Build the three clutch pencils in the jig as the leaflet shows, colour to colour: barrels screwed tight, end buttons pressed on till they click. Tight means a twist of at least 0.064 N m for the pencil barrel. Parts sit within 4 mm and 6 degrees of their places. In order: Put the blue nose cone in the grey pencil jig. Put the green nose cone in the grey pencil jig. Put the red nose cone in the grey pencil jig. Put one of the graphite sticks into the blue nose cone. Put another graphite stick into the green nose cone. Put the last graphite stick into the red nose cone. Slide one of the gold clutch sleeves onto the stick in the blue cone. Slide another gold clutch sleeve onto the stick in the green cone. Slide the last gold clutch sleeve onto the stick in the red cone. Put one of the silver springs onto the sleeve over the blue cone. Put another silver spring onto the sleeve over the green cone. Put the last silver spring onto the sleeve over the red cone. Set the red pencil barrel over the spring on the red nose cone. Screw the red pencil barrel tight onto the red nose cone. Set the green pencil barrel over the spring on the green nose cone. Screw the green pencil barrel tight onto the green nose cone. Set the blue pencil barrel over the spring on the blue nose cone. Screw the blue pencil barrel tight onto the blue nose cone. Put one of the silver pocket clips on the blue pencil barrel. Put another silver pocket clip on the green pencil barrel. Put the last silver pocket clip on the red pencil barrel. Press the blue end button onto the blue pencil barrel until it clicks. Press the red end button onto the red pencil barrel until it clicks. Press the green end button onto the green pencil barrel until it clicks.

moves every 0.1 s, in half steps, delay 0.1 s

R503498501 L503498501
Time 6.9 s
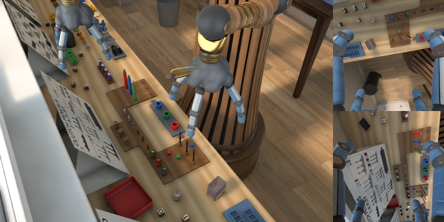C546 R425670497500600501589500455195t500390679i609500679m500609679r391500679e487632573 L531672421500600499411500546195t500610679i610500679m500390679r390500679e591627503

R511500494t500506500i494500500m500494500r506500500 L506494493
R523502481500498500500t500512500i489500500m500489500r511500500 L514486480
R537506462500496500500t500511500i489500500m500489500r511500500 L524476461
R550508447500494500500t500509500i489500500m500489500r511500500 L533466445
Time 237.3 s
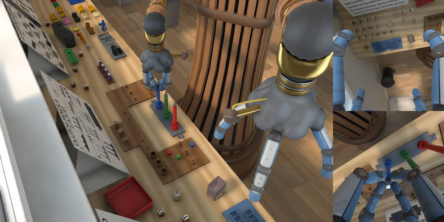C546 R492720500501600500435500424020t500480679i519500679m500520679r480500679e499643605 L555634351500600499411500546195t500610679i610500679m500390679r390500679e585593447

R501500502500402500500e483498494
R501500502500402500500
R501500502500402500500
R499500503500402500500
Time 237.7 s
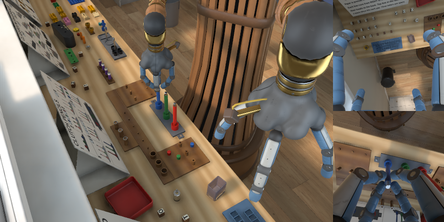C546 R492720501501600501515501401020t500480679i519500679m500520679r480500679e495642605 L555634351500600499411500546195t500610679i610500679m500390679r390500679e585593447

R499498503500402500500
R501498502500402500500e477498496
R501498502498402501500
R501500502497402499500
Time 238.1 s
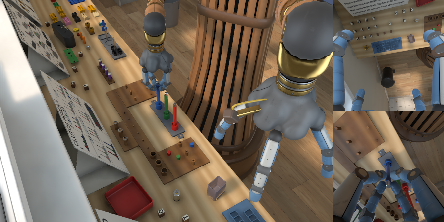C546 R492720502500600501579501439020t500480679i519500679m500520679r480500679e490642605 L555634351500600499411500546195t500610679i610500679m500390679r390500679e585593447

R499500503500404500500
R499500503500402500500
R501498502500398500500e467494493
R501498502498396501500
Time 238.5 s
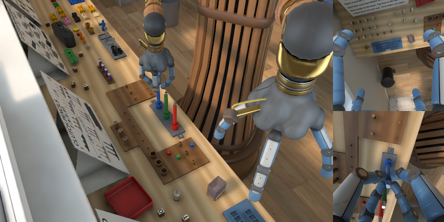C546 R491720502500600501600500510020t500480679i519500679m500520679r480500679e484641605 L555634351500600499411500546195t500610679i610500679m500390679r390500679e585593447

R499500503498394501500
R501500504499394498500
R501498504500394500500e443484485
R501498502498404501500t500504500i495500500m500495500r506500499
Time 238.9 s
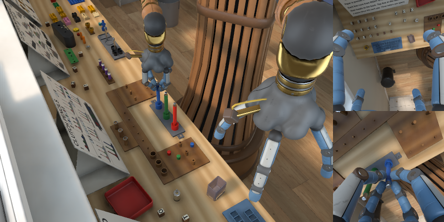C546 R490721502499600501561500579020t500480679i519500679m500520679r480500679e473638603 L555634351500600499411500546195t500610679i610500679m500390679r390500679e585593447

R499498503499430498500
R499498503499458498500t500504500i495500500m500495500r506500500
R501498502500482500500t500505500m500494500r502500500
Rt500501499i496500498m500497498r503500498
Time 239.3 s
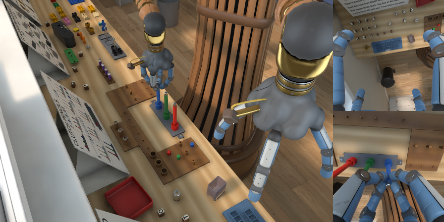C546 R490720501499600500520500598013t500484679i516500680m500516679r484500679e466635602 L555634351500600499411500546195t500610679i610500679m500390679r390500679e585593447

Rt500505497i490500495m500491495r509500495
Rt500508494i485500491m500486491r514500491
Rt500510494i484500491m500485491r515501491
Rt500509495
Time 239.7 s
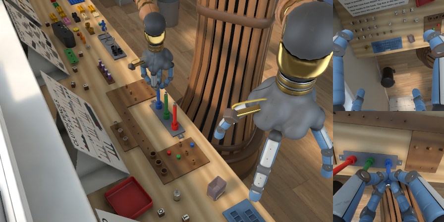C546 R490720501499600500518500598010t500485678i514500679m499515679r485499678e466635602 L555634351500600499411500546195t500610679i610500679m500390679r390500679e585593447

Ri486499492m501486492
R501498502498520501500
R501500504498564501500
R501500504500598500500
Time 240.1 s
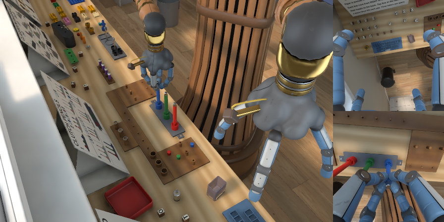C546 R490720501499600500524500597010t500485678i514500679m500514678r485500678e467636602 L555634351500600499411500546195t500610679i610500679m500390679r390500679e585593447

R501498502500608500500
R500498500500606500500
R500498500500604500500e548514497
R502498499502604499500
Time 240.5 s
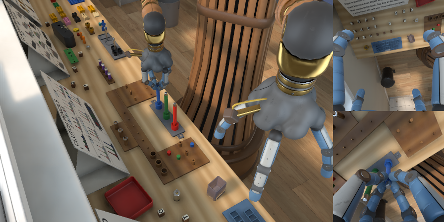C546 R490720502500600500586500552010t500485678i514500679m500514678r485500678e480640605 L555634351500600499411500546195t500610679i610500679m500390679r390500679e585593447

R502500499502604499500
R501500502501602502500
R501500502501600502500
R501500502500598500500e523504493
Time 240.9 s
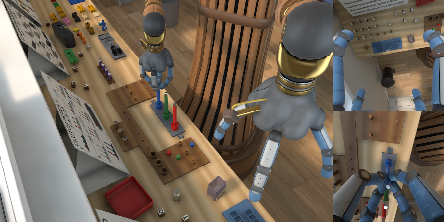C546 R491721502500600501597500475010t500485678i514500679m500514678r485500678e489642606 L555634351500600499411500546195t500610679i610500679m500390679r390500679e585593447

R501500502500598500500
R501498502500598500500
R499498503500598500500
R501498502500598500500
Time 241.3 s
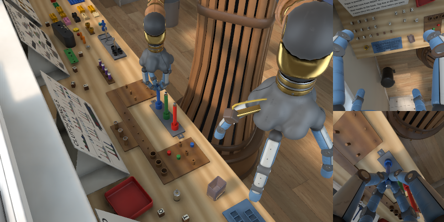C546 R492721502501600501544500410010t500485678i514500679m500514678r485500678e495642606 L555634351500600499411500546195t500610679i610500679m500390679r390500679e585593447

R501500502500598500500
R501500502500598500500e512502493
R501498504500598500500
R501498502500598500500
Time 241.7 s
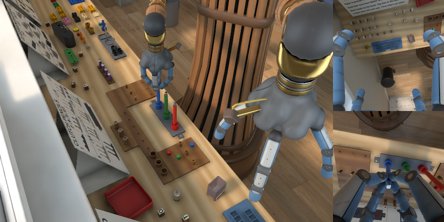C546 R492721501501600500480500402010t500485678i514500679m500514678r485500678e497643605 L555634351500600499411500546195t500610679i610500679m500390679r390500679e585593447

R501500502500598500500
R501500502500598500500
R501498502500598500500
R501498502500598500500
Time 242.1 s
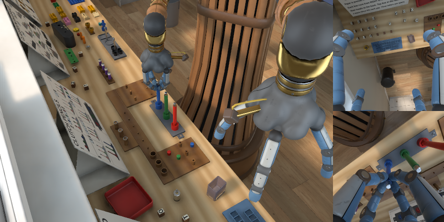C546 R492721500501600500418500443010t500485678i514500679m500514678r485500678e501643605 L555634351500600499411500546195t500610679i610500679m500390679r390500679e585593447

R499500503500598500500
R499500503500596500500e505502496
R501500504500594500500
R501500504500594500500t500504498i492499496m500493496r507500496
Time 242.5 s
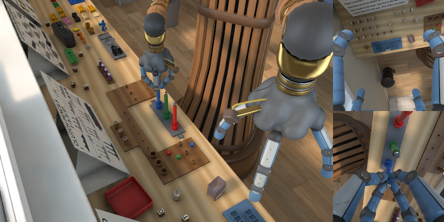C546 R491721500500600500401500514010t500485678i514500679m500514678r485500678e503643605 L555634351500600499411500546195t500610679i610500679m500390679r390500679e585593447

R501498502498594501500t500499500i499500500m500499500r501500500
R501498502498588501500i501500500m500501500r499500500
R499500503500570500500t500499500i502500500m500502500r499500500
R499500503500534500500t500498499i502500499m500502499r498500499
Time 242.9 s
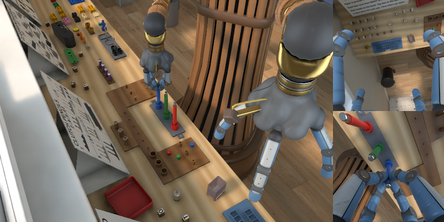C546 R490721500499600499439500579013t500483679i516499679m500516679r484500679e506643605 L555634351500600499411500546195t500610679i610500679m500390679r390500679e585593447

R501500502500474500500m500502499r498500499
R501498502500426500500i502501500m500502500
R501498502500406500500i503500500
R501500502500404500500t500499501m500502501r499500501e485500495
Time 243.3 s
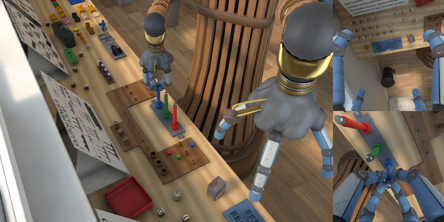C546 R490721500500600499420500560017t500481678i518500679m500518678r482500678e505643605 L555634351500600499411500546195t500610679i610500679m500390679r390500679e585593447

R501500502500406500500i501500500r499500501
R499498503500406500500
R499498503499406498500r499500500
R501498502499404498500
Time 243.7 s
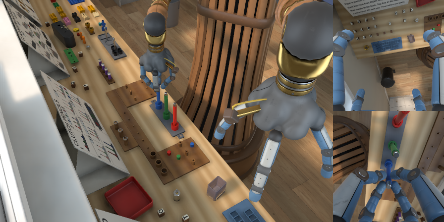C546 R491721500500600499400500491019t500480679i520500679m500519679r481500679e502643605 L555634351500600499411500546195t500610679i610500679m500390679r390500679e585593447

R501498502500402500500
R499500503500402500500e485498495
R499500503500402500500
R501498502498402501500
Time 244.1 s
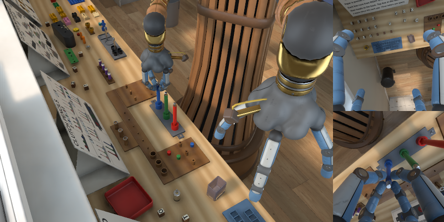C546 R492721501501600500434501425019t500480679i519500679m500519679r480500679e499643605 L555634351500600499411500546195t500610679i610500679m500390679r390500679e585593447

R501498502498402501500
R501500502500402500500
R500500500500402500500e484500491
R498498501500402500500
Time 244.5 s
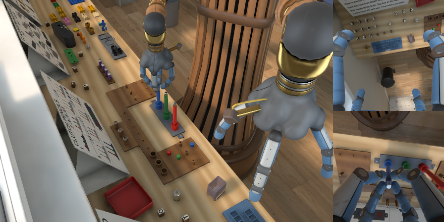C546 R492721501501600500494500400019t500480679i519500679m500519679r480500679e497643606 L555634351500600499411500546195t500610679i610500679m500390679r390500679e585593447

R499498503500402500500
R501498502500402500500
R501498502500402500500e479498495
R501498502498402501500
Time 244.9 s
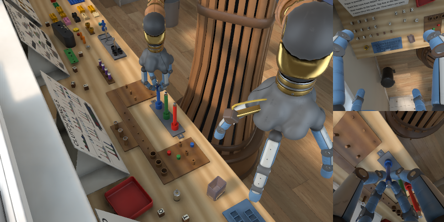C546 R492721502501600501564500424019t500480679i519500679m500519679r480500679e493642605 L555634351500600499411500546195t500610679i610500679m500390679r390500679e585593447

R501500502498400501500
R501500502500400500500
R501498502500398500500e471496492
R501498504500396500500
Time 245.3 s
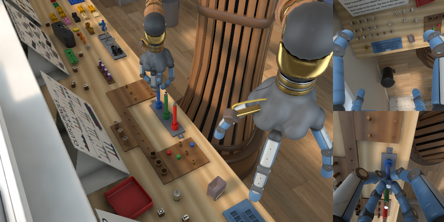C546 R491721502500600501599500490019t500480679i519500679m500519679r480500679e488641605 L555634351500600499411500546195t500610679i610500679m500390679r390500679e585593447

R501498504500398500500
R499498503497398499500
R501498502497396499500e449486489
R499500503500396500500t500501500i498500500m500498500r501500500
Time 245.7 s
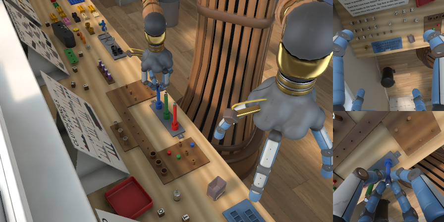C546 R490720502499600500570500571019t500480679i519500679m500519679r480500679e476638604 L555634351500600499411500546195t500610679i610500679m500390679r390500679e585593447

R499500503500414500500t500505500i495500500m500495500r505500500
R499500503499440498500
R499498503497468499500t500505500i495500500m500494500r505500500
Rt500499500i494500500m500499500r501500500
